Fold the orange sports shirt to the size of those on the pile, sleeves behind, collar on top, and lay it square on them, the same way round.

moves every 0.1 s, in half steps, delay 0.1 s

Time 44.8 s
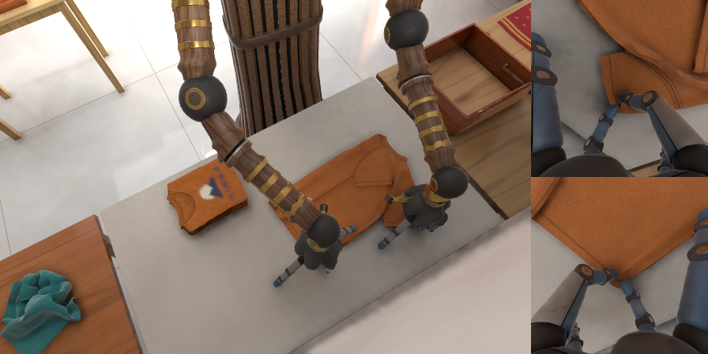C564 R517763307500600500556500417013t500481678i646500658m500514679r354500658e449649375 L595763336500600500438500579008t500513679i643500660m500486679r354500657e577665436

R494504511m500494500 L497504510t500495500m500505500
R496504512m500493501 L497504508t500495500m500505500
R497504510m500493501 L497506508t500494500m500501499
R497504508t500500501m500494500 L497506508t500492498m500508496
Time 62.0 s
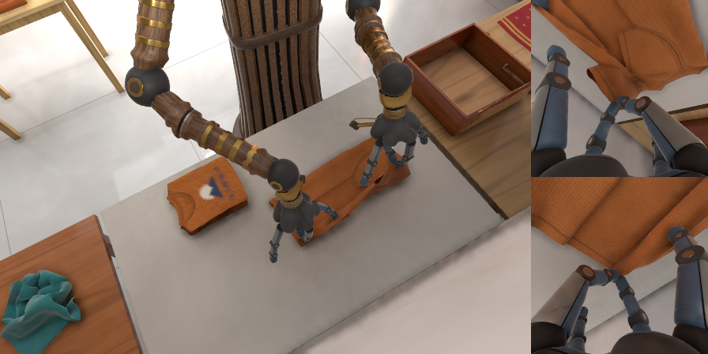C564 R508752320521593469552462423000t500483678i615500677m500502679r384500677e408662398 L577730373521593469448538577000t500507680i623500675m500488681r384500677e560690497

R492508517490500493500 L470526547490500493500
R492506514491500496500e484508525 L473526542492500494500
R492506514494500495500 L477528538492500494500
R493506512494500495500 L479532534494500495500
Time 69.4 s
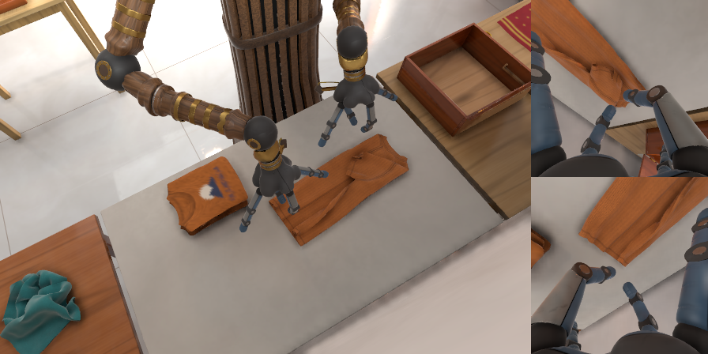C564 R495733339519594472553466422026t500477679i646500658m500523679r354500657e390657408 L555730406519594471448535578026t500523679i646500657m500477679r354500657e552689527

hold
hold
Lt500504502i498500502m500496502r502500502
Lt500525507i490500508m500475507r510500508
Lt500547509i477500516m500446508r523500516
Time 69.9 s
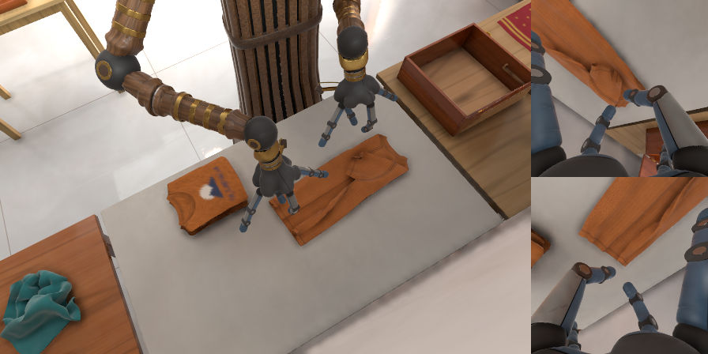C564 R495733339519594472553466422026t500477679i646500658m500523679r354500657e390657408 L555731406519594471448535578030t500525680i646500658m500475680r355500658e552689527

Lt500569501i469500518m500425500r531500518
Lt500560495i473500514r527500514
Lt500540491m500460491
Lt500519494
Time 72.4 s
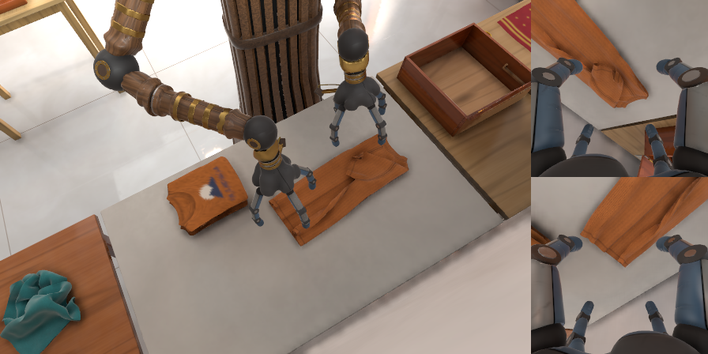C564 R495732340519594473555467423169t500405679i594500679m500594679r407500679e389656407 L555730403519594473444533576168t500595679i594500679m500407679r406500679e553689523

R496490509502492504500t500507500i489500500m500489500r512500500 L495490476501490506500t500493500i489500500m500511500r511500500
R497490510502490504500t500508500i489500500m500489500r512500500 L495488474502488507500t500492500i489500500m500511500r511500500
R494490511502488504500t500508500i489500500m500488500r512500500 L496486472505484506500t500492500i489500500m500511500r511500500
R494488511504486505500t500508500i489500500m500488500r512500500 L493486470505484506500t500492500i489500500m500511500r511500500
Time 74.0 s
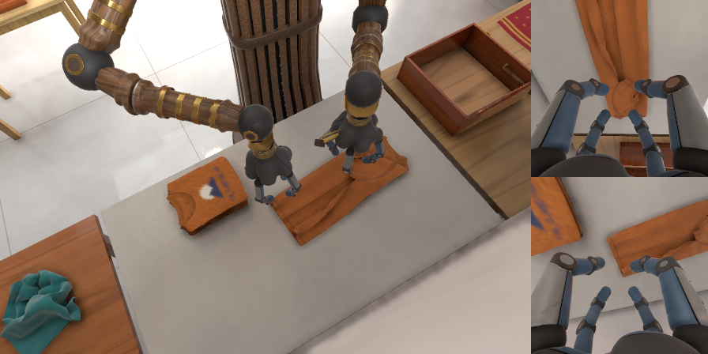C564 R488722350511599488586484452064t500453679i538500680m500537679r464500679e383639393 L544719370506600496406507534065t500547679i537500680m500463680r463500680e563684469

R492486514504484505500t500513499i493500499m500494499r505500499 L478492456504480508500t500488500i494500499m500506499r506500499
R492486514504484505500t500507500i497500499 L478492456502486507500t500489500m500503500
R495486514504486505500t500505497i488500495m500488495r512500495 L477492458t500499500i495500499m500505499r505500499
R495486514502488507500t500501500i498500500m500499500r501500500 L475492456t500493496i485500494m500515494r515500494
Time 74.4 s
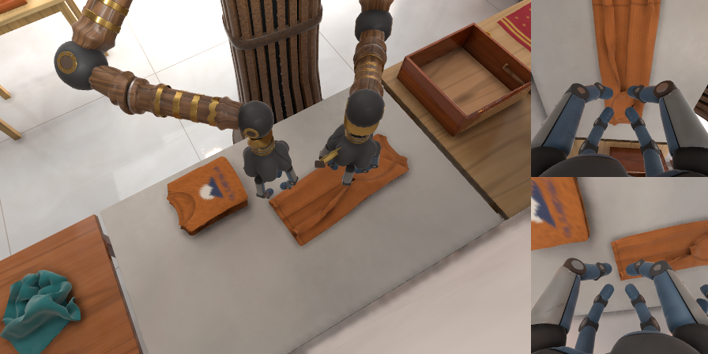C564 R486720352509599492592489463040t500468679i529500679m500528679r471500679e382634390 L539718360501600501402501519041t500532679i529500679m500472679r472500679e562679456

R496488512502488507500t500502499i498500499m500498499r501500499 L475494456t500497500i500500501m499500500r500500501
R496490512504488505500t500509497i490500495m500490495r509500496 L474494458499500502500t500492498i493500497m500507497r507500497
R494490511502488504500t500500501i502500501m500503501r498500502 L474494458500500503500t500488495i487500492m500514492r514500492
R496490509502490504500t500499500i499500500m500499500r500500501 L471494459t500501502i505500502m500495503r495500502
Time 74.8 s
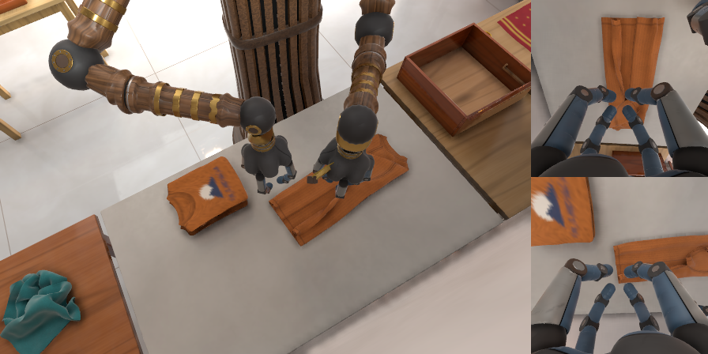C564 R485717355505600495596494472031t500472677i523500677m500523677r476500676e383631388 L533717350500600501402500519029t500527677i522500677m500478677r478500677e560674446

R497492510502492504500t500505498i492500497m500493497r508500497 L471494461t500504503m500490504r490500504
R498492509503492502500t500499500i502500501m500503501r498500500 L472494464
R500494507502494501500t500505499i495500498m500495498r506500497 L472494464m500494502
R498494506500496503500t500497503i510500504m500510504r491500504 L473496465499500502500
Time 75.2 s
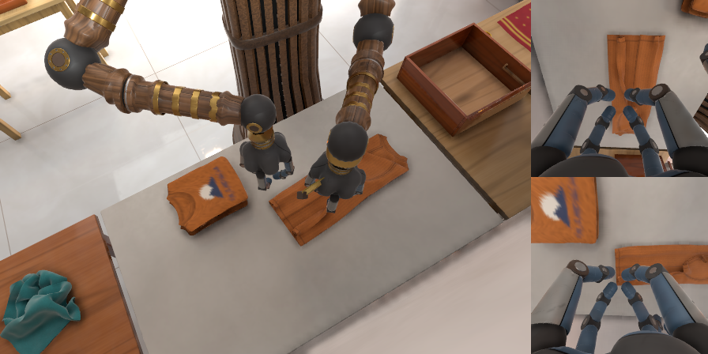C564 R484716356503600497598496478022t500476676i518500675m500518675r482500675e383628386 L526716340500600502402499519032t500526679i526500678m500475678r475500678e557667437

Rm500507503 L472496467
R500498503500498500500 L474496468499500502500
L474496471
L478496473499500502500
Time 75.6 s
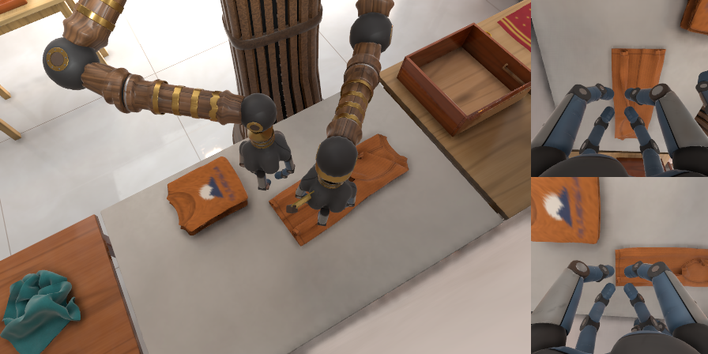C564 R483715357502600497598497481033t500473679i526500678m500526678r474500679e383627385 L520716332499600503402499519034t500527679i527500679m500473679r473500679e553660429

L478496476
L478496479
L480496480
L483496482
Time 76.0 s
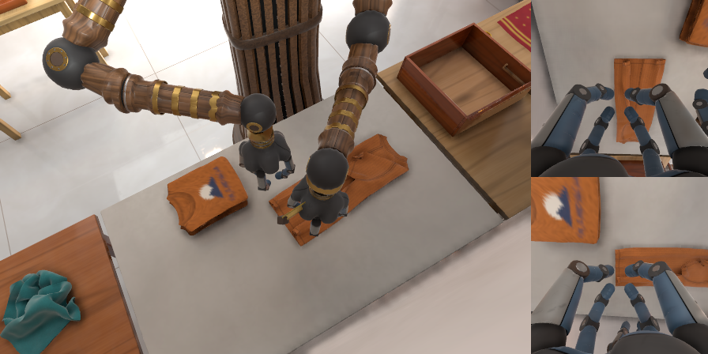C564 R483715357502600497598497481035t500473679i527500679m500527679r473500679e383627385 L515716326499600503402498519034t500527679i527500679m500473679r473500679e549654423

L485496486
L488496489
L490498493
L492496494
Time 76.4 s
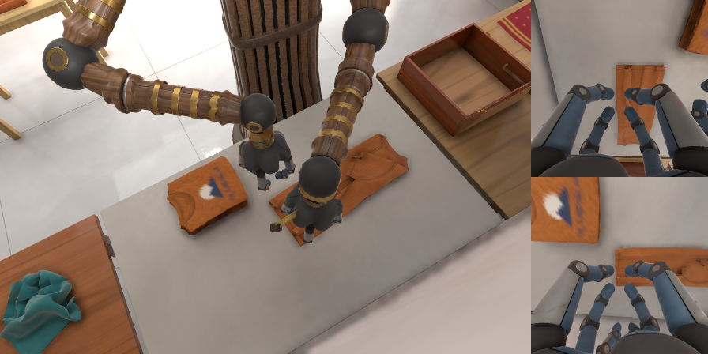C564 R483715357502600497598497481035t500473679i527500679m500527679r473500679e383627385 L511716322499600503402498519034t500527679i527500679m500473679r473500679e546649419

L495496496502500501500
hold
L500498503
hold
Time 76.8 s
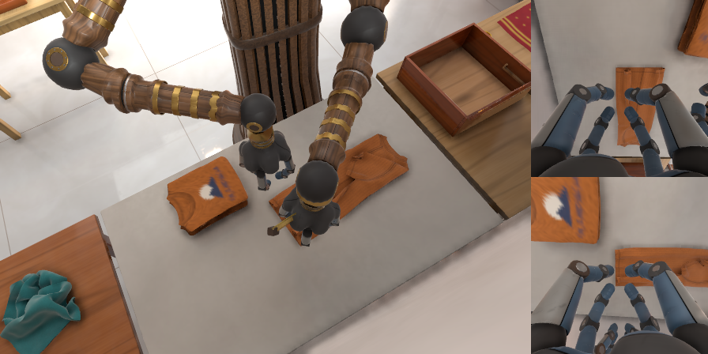C564 R483715357502600497598497481035t500473679i527500679m500527679r473500679e383627385 L509716320498600504402497519034t500527679i527500679m500473679r473500679e545646417

hold
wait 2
R499498504 L502496504
hold
hold
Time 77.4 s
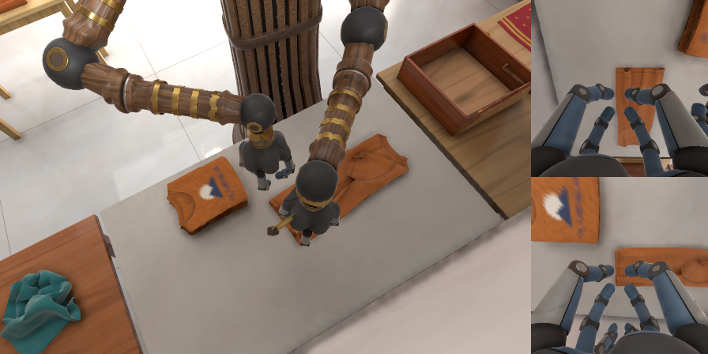C564 R483715357502600497598497481035t500473679i527500679m500527679r473500679e382627385 L509716320498600503402497519034t500527679i527500679m500473679r473500679e545646417

R502498504
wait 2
R502502501 L502500504e503494492
R500512503e503508492 L502510504e505506494
R500526503e503522492 L500526503e500520493
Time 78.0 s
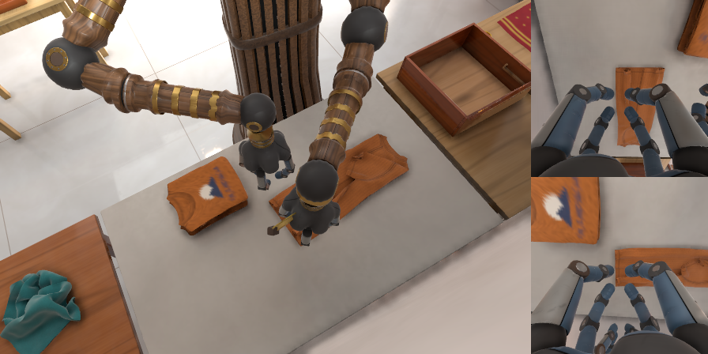C564 R483716357502600497598497481035t500473679i527500679m500527679r473500679e382628385 L510716320498600503402498519034t500527679i527500679m500473679r473500679e546648417

R502540501e504540498 L500540503e498532493
R502550501e504550501 L502550501e496536495
R500554503e504550501 L500552503e495536496
R502548504e504548501 L499546504e495536496
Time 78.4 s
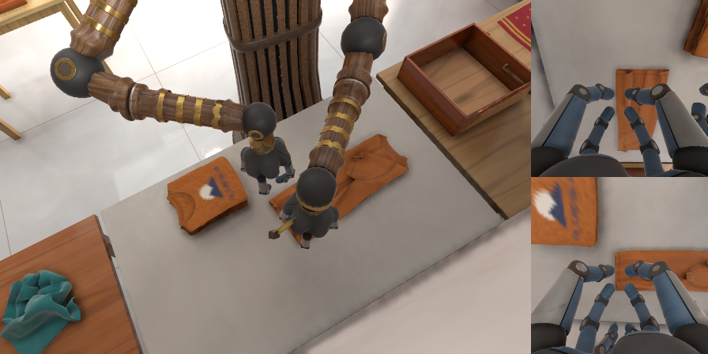C564 R483725357502600497598497481035t500473679i527500679m500527679r473500679e383635385 L510725320498600503402497519034t500527679i527500679m500473679r473500679e546654417

R502540504e503544500 L502542504e498536496
R502538504e501542498 L502538504e498536496
R500542503e503544500 L502540504e496534495
R500540503e503542500 L500540503e496532495
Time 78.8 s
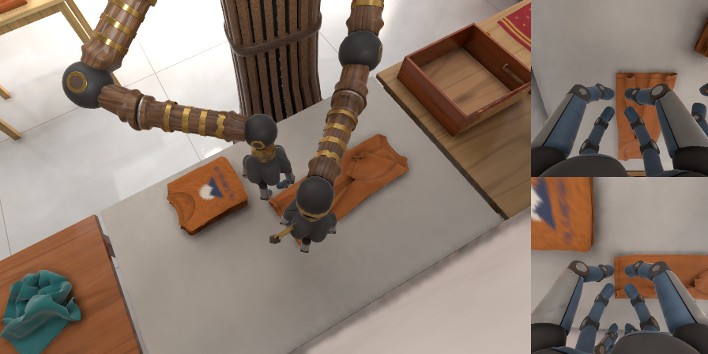C564 R483735357502600497598497481035t500473679i527500679m500527679r473500679e383645385 L510735320498600503402497519034t500527679i527500679m500473679r473500679e546664417

R500532503e502538497 L500534503e498532493
R500520503e501532496 L500520503e499528494
hold
hold
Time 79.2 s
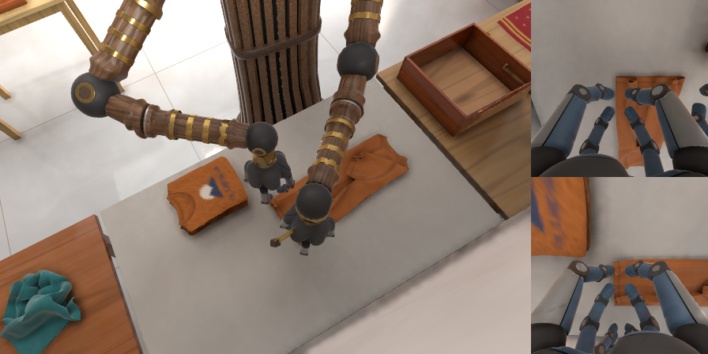C564 R483743357502600497598497481035t500473679i527500679m500527679r473500679e382654385 L509743320498600503402497519034t500527679i527500679m500473679r473500679e546673417

hold
hold
hold
R502502501 L500502503
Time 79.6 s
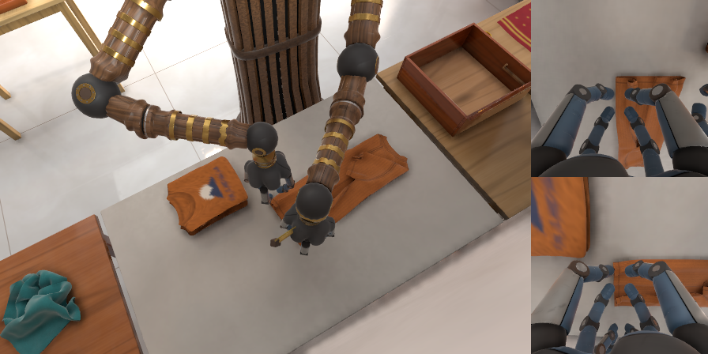C564 R483743357502600497598497481035t500473679i527500679m500527679r473500679e382654385 L509743320498600503402497519034t500527679i527500679m500473679r473500679e546674417

R503506500 L499504504
R505510496502500501500 L497508508498500499500
R508514496 L496514509
R509518494 L494520508497500500500
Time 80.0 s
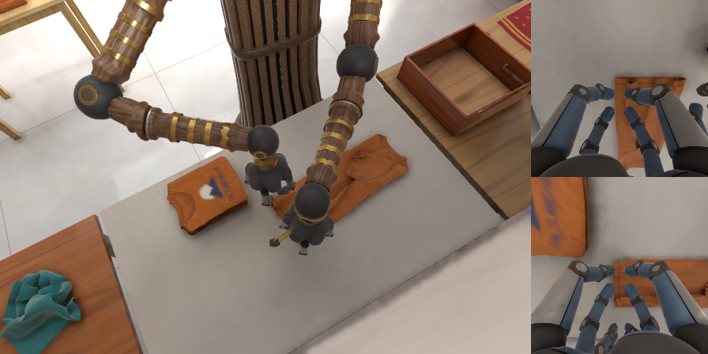C564 R484745356502600498598498481035t500473679i527500679m500527679r473500679e383655384 L509745321499600503402498519034t500527679i527500679m500473679r473500679e546674417

R508522493502500501500 L494522508
R508524493 L493524510498500499500
R506526495500500503500 L494526508497500498500
R505528496 L497528508
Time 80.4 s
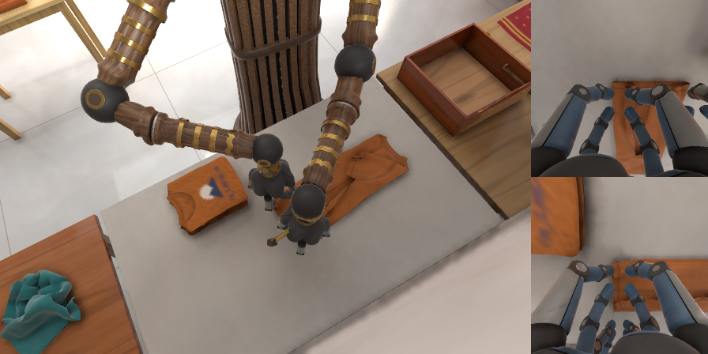C564 R485750354501600499598499481035t500473679i527500679m500527679r473500679e387657383 L507750322499600502402499519034t500527679i527500679m500473679r473500679e545676419

R504528498502500501500 L498528506
R503528500 L499528504498500499500
R502528501 L502528504
R500526503 L500524503497502500500
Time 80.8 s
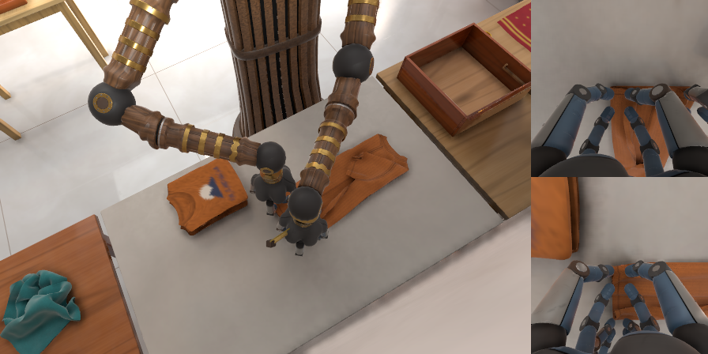C564 R486757353500600500598500481035t500473679i527500679m500527679r473500679e389660383 L507757323500600501402500519034t500527679i527500679m500473679r473500679e543677420

R500524503 L500522503
R500520503 L502520504
R500516503 L502516504
R502512501 L500510503
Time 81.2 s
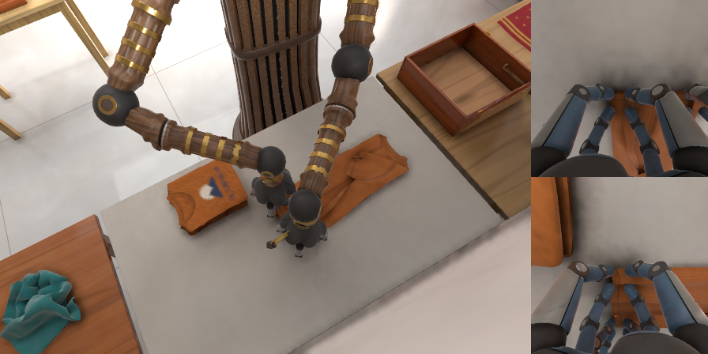C564 R486762353500600500598500481035t500473679i527500679m500527679r473500679e391663384 L507762322500600500402500520034t500527679i527500679m500473679r473500678e543677420

R502508501 L500508503
R500508503m499501501 Lr499500501
Rr498501501 Lt500501500
Lr498500502
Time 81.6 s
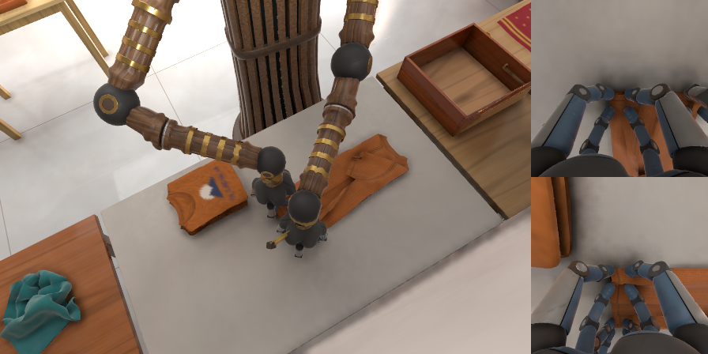C564 R486763353501600499598499481034t500473679i527500679m501526678r474499678e391663385 L506763322500600500402500520034t500527679i527500679m500473679r474500678e542675419

Rm499502501r497501501
Rt500503500i498500500m499500501r500501501 Lt500498501i497500500m500502500r497500502
R500506503500500500500t500505500i496500500m499497501r503501501 L502506507500498500500t500496500i495500500m500505500r498500501
R503506502t500505500i495500500 L502508507502498501500t500495500i495500500
R503506502500500500500t500505500i495500500m499497501r503501501 L502508507t500495500i495500500m500505500
R503506502497500500500t500505500i495500500m499496501r504501501 L502506507500500503500t500495500i495500500m500505500
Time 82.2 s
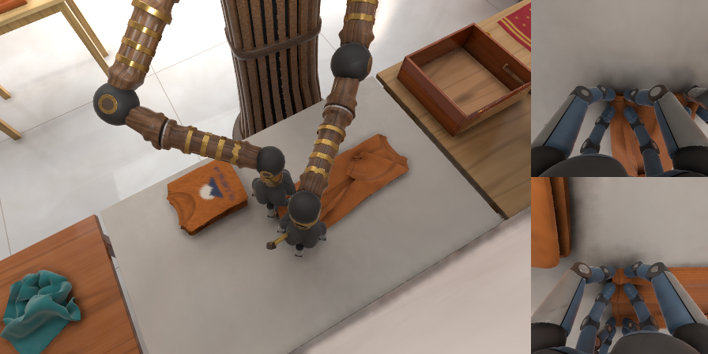C564 R486763353501600499598498481027t500477679i524500679m501523678r477499678e390663385 L506763323500600501402499519028t500524679i524500679m500476679r474499677e542675419

R503506502t500505500i495500500 L503506510503500502500t500495500i495500500m500505500
R505506504498500499500t500505500i495500500m499496501r504501501 L503506510t500494500i494500500m500506500
R505508504t500506500i494500500m499501500r505501500 L503506510502500501500t500495500i494500500m500506500
R503508502498500499500t500506500i494501500r500501500 L503506510503500502500t500494500i494500500m500506500
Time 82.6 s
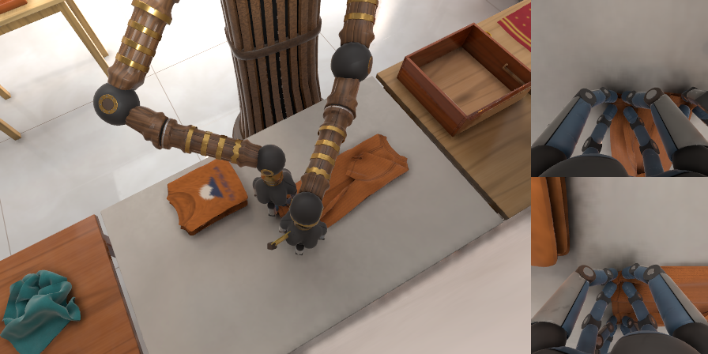C564 R487763353502600497598497481018t500482679i520499679m501520679r480499679e390664385 L506763323499600503402498519018t500519679i518500679m500481679r475499677e542674418

R506508502t500506499i493501499m499502500 L503506510t500494499i494500499m500506499
R506508502498500499500t500506499i493501499 L503506510503500502500t500493499i494500499m500506499
R506508502t500506499i494501499 L504506511t500493499i494500499m500506499
R506506502498500499500t500503499i494500499 L504506511503500502500t500498499i494501499m500506499
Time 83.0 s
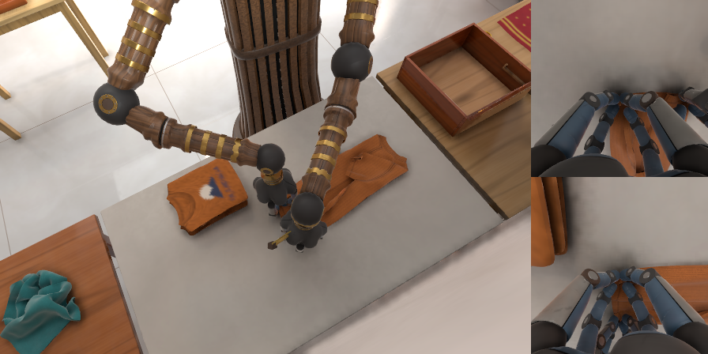C564 R487763353503600495598496481013t500488680i513500679m501520678r481499679e390664386 L506763324497600505402496519007t500513680i513499679m500487679r474499678e542674418

Rt500509495i488500493m499489495r512501494 Li498501499m500507499
Rt500517489i476500484m500476487r525501486 Lt500492496i491501495m500508495r505501498
Rt500524484i468499475m500468479r534500478 Lt500482491i479501487m501520487r517500492
Rr532499479 Lt500475485i468500477m501529477r527500484
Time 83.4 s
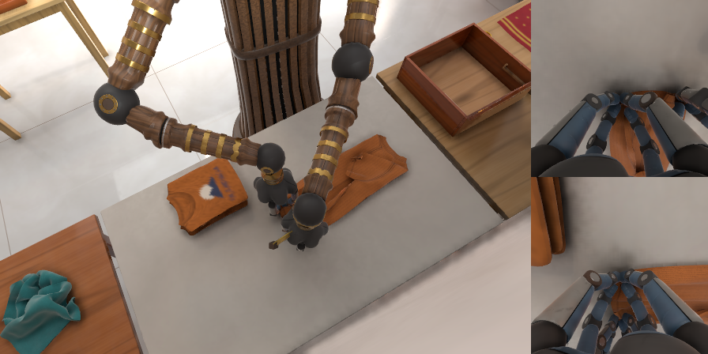C564 R488763352504600494598495481006t500491678i510501678m499517677r483501678e390665386 L507763324496600506402495519003t500513680i512500680m499490680r474500678e543674418

Rt500522485 Lt500475483i466501475m501531476r527500484
Ri469499477 Lt500475483r520500487
Lr517501489
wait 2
R502502504 L502502507
R502498504e501494496 L502498507
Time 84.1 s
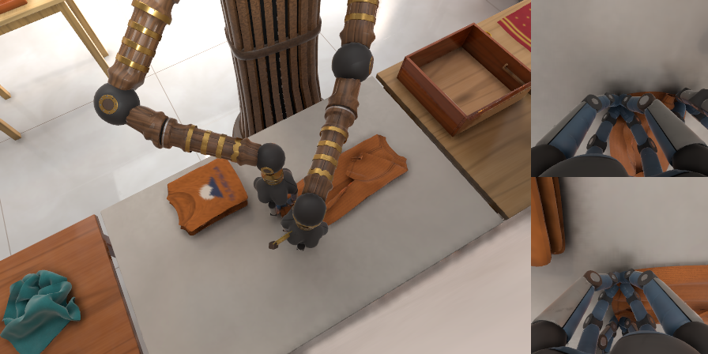C564 R488763352504600494598495481004t500492678i509501678m499516677r484501677e390665386 L506763325496600506402495519000t500510679i509498679m497491678r486499672e543674418

R502490504498500499500 L505490506
R502482507 L508482506502500501500
R504474511498500499500 L508476506
R506470509497500498500 L508470506503500502500
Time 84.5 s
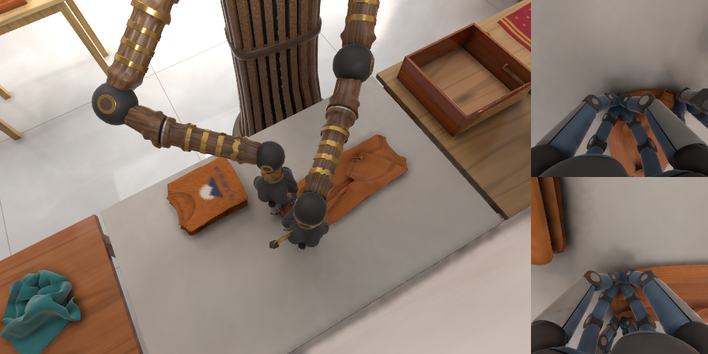C564 R488761353505600494598494481004t500492678i509501678m499515677r484502677e389663386 L507761325496600507402495519000t500510679i509498679m497491678r486499672e544676419

R507468510496500499500 L511468508
R509468512 L514466508503500502500
R515468514497500500500 L517466510
R516468515497500500500 L519466512500500503500
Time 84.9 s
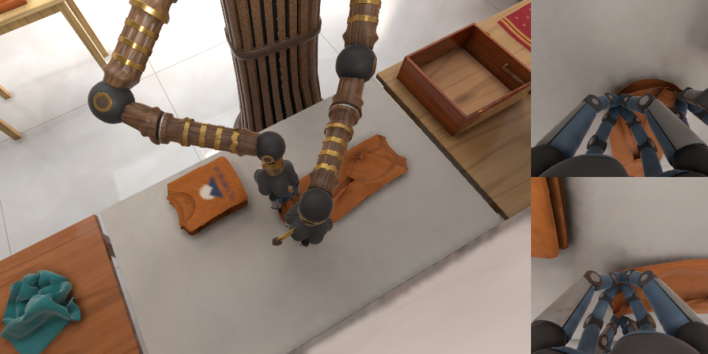C564 R490755355505599491598493481004t500492678i509501678m499515677r485502677e388662386 L509755326494599508402493519000t500510679i509498679m497491678r486499672e546677420

R520468517497500500500 L524468515499500504500
R523468520496500502500 L525468516502500504500
R527470520 L526470519502500504500
R527472520496500502500 L526472519
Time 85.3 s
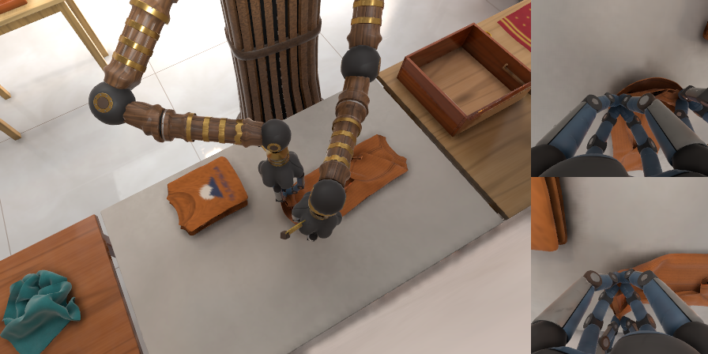C564 R494748358505599489598493481004t500492678i509501678m499515677r485502677e389661384 L514747329492599508402490519000t500510679i509498679m497491678r486499672e550682423

R526474519 L527476520500500503500
R526478519 L524478521
R522482517499500502500 L523482520502500501500
R522484514 L518486516502500501500
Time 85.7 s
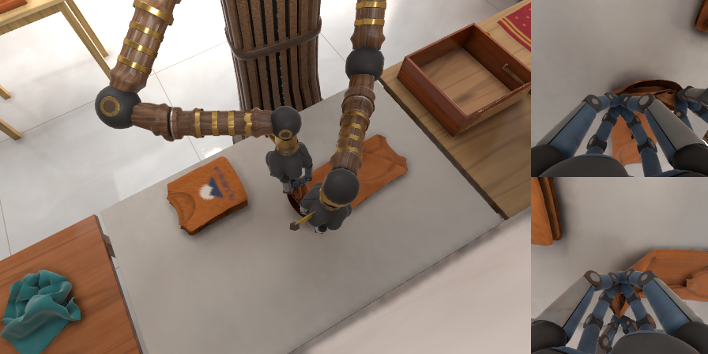C564 R500742362504599487598494481004t500492678i509501678m499515677r485502677e394661381 L519742333489599508403488519000t500510679i509498679m497491678r486499672e554686427

R516488512497500500500 L513488512502500501500
R510494507 L510492507502500501500
Re506494492
R500498503 L502498504
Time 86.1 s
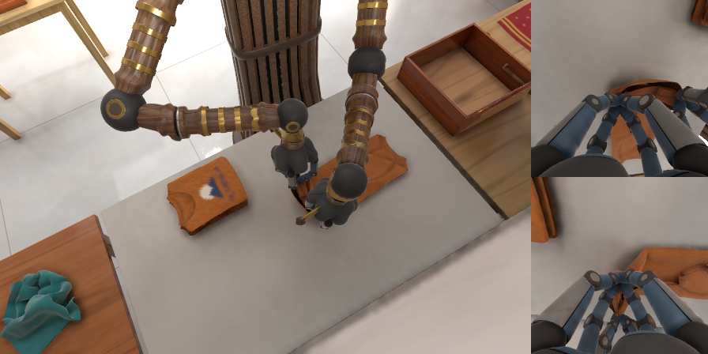C564 R503740364504599485598494481004t500492678i509501678m499515677r485502677e397662379 L522740335488599508403487519000t500510679i509498679m497491678r486499672e556688429

R500498503
hold
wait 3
R502496504 L503496502
R504494505 L505494504
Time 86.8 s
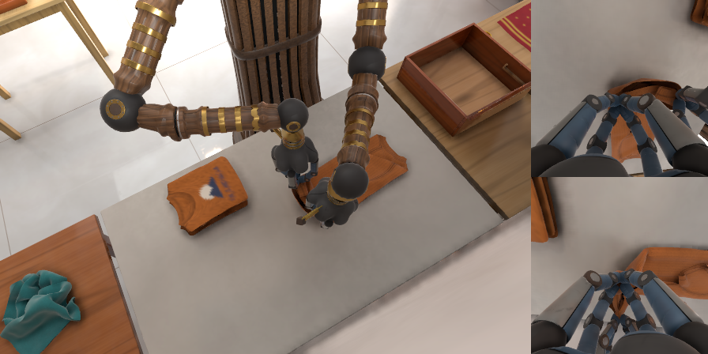C564 R503740364504599485598494481004t500492678i509501678m499515677r484502677e397661379 L523739335488599509403487519000t500510679i509498679m497491678r486499672e556688429

R508490509499498502500 L510488507499500502500
R510484513 L513484510
R514480515499500502500 L517482510499500502500
R515478516500500503500 L520478510498500503500e517502500
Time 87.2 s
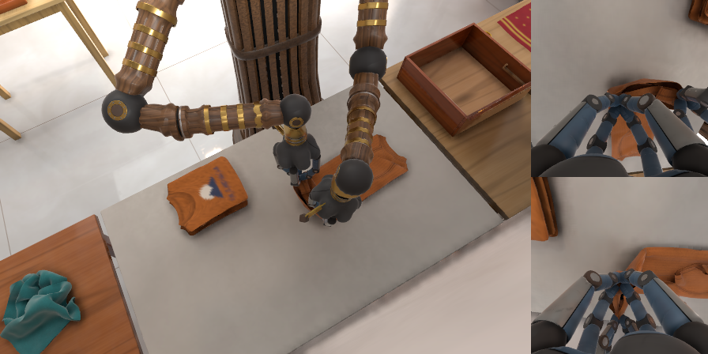C564 R505737365503599485598494482004t500492678i509501678m499515677r484502677e399661378 L525737336487599508403486519000t500510679i509498679m497491678r486499672e557689430

R518474519499500504500 L523474512
R521470518 L525470514499500502500
R523470522498500503500 L526470515498500503500
R524468525498500506500 L530468517498500503500
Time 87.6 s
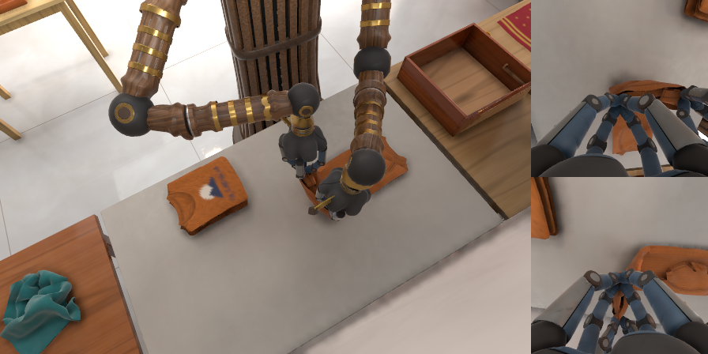C564 R509731369501599484598496482004t500492678i509501678m499515677r484502677e404660375 L530731338486599506403485519000t500510679i509498679m497491678r486499672e560691432

R528468526498500506500 L534466518498500503500e542500504
R531468525498500506500 L534466518498500503500e570494500
R532470527498500506500 L537470520498500503500e576494502
R532472527496500505500e553476469 L537472520496500505500e570494507
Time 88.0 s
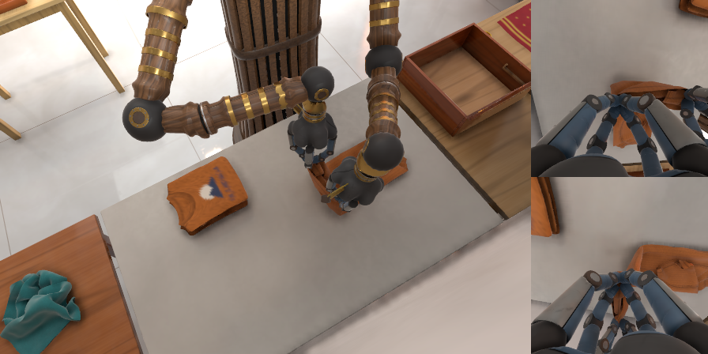C564 R515724374497598483598500482004t500492678i509501678m499515677r484502677e413660370 L536724342484599503403483520000t500510679i509498679m497491678r486499672e569692434

R532474527496500505500e557454460 L536472522498500506500e566492509
R534474528e561446458 L536474525498500506500e561490508
R535476526499500504500e564446461 L536476525e559492511
R535476526498500506500e568444466 L536476525499500504500e554492511
